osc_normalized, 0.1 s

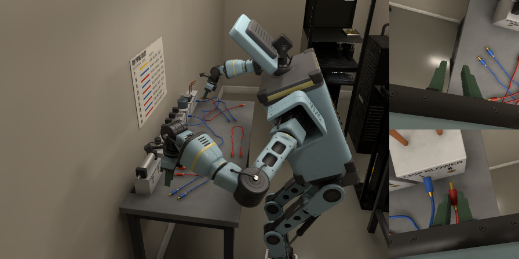R 583 -643 51, 42 0 -91, -1 -100 0, 14. L 486 446 188, 17 0 -99, 2 -100 0, 28. Base. Camera 148 1340 916, 22 -85 -48, -97 -23 -4

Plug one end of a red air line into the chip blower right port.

[0.000, 0.000, -0.002, 0.001, 0.003, 0.004, 0.99, 0.000, 0.000, 0.000, 0.000, 0.000, 0.000, 0.49, 0.000, 0.000, 0.000]
